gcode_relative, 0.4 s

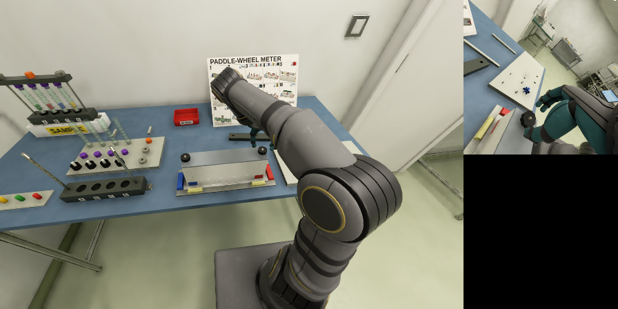R 389 7 158, 0 0 -100, -24 -97 0, 40, tips 13 13 105, 20 66 105, 5 66 105. Base. Head -7 47. Camera 18 149 528, 68 -8 -73, -12 -99 0

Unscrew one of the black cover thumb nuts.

G91 G1 X1.9 Y0.2 Z-16.1 A0.0 B0.0 C0.0 S40.9
